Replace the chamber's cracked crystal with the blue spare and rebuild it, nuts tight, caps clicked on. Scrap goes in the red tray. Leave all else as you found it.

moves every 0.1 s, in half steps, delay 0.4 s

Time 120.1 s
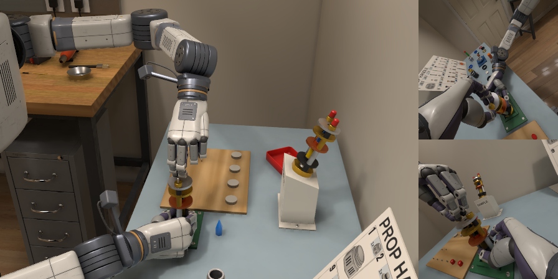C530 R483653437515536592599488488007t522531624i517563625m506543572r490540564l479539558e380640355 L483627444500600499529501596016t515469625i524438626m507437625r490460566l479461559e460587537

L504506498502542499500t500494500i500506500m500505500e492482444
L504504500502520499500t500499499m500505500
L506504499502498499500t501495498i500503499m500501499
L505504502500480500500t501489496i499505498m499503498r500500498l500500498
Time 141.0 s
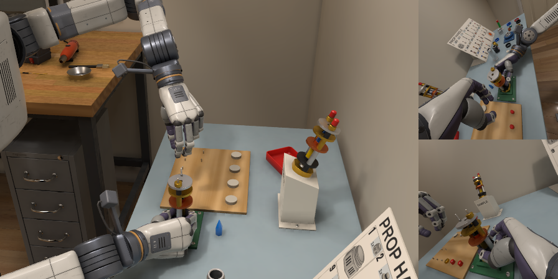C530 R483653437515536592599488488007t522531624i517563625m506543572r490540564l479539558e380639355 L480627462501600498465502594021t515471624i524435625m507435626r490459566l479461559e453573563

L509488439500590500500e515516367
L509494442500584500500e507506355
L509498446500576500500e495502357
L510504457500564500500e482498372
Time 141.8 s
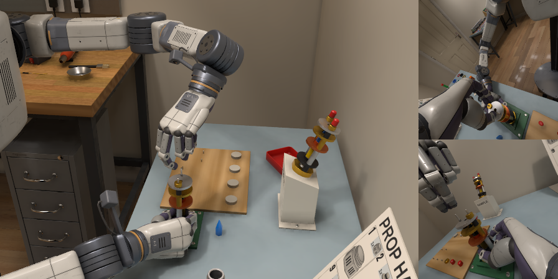C530 R483653437515536592599488488007t522530624i517563625m506543572r490540564l479539558e380639355 L482620439498600498573503568021t515471624i524435625m507435626r490459566l479461559e459582516

L507520496
L506514499
hold
L504506500
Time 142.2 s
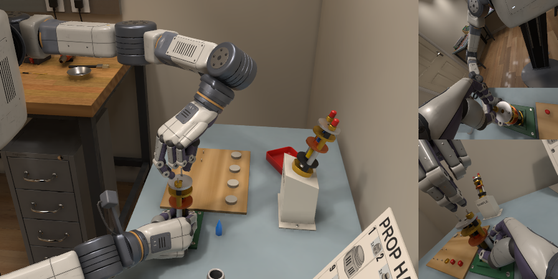C530 R483653437515536592599488488007t522531624i517563625m506543572r490540564l479539558e380639356 L482623434498600498587503548021t515471624i524435625m507435626r490459566l479461559e455583503

hold
hold
hold
L505508497
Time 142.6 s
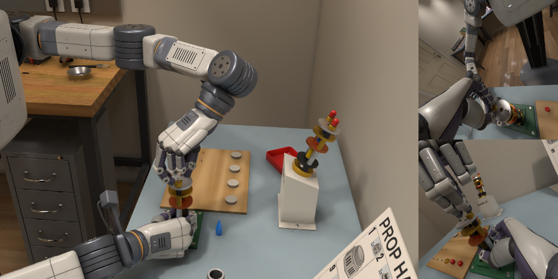C530 R483653437515536592599488488007t522531624i517563625m506543572r490540564l479539558e380639356 L482625434498600499588502548021t515471624i524435625m507435626r490459566l479461559e455584503

L505512497
L504516498
L504518498
L504516500
L504512498t500496501i500505500m500506500
hold
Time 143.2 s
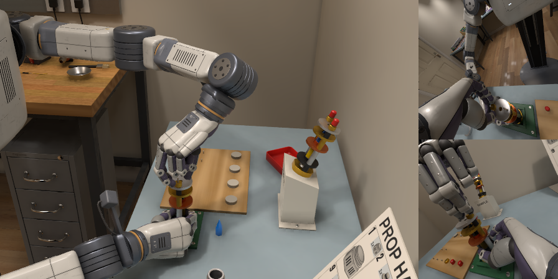C530 R483653437515536592599488488007t522531624i517563625m506543572r490540564l479539558e380639356 L483626434498600499588502548021t515471624i524435625m507435626r490459566l479461559e455584503

Lt500496500i500505500m500506500
Lt501493500i500506500m500506500
Lt501493500i500505500m500506500
Lt500494500i500506500m500501499
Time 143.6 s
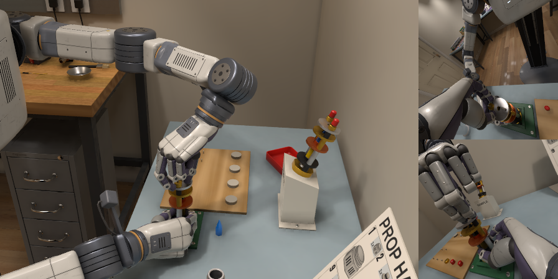C530 R483653437515536592599488488007t522531624i517563625m506543572r490540564l479539558e380639356 L482628434498600499588502548016t514470625i524438626m507439626r490459566l479461559e455585503

Lt500497498i500502499m499503498
Lt501490496i499504498m499506497r500500499l500500499
L506506499t502484494i498507497m499509496r500500497l500500497
Lt501486496
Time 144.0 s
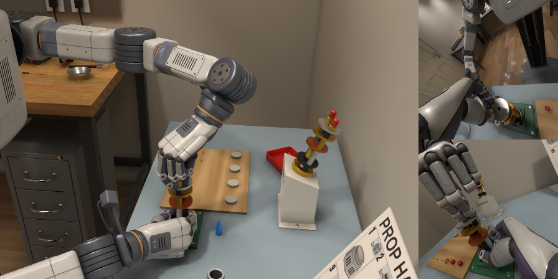C530 R483653437515536592599488488007t522531624i517563625m506543572r490540564l479539558e380639356 L482628434498600499588502548008t515466626i524443626m507442627r490459566l479461559e455585503

L504504500500498500500m500506497r500500497
L504504500500486500500r500500497l501499498
L504504500500472500500m500506498l501499498
Re498504501 L504504500500452500500r500500497l501499498e520504575
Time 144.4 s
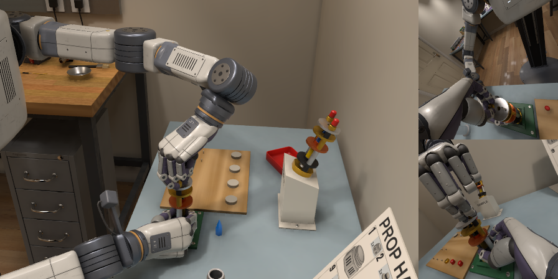C530 R483653437515536592599488488007t522531624i517563625m506543572r490540564l479539558e380639356 L483629434498600499588502548005t515464624i524443626m506444625r490459563l479461557e455585503

L504504500500436500500t502485495i498508497m500508497r499500497l500500498
L504504500498418501500t503483494i498509497l500500498e517494608
L504504500498404501500m499509496r500499497l500500498
L503504501498400501500r500499498l500499498
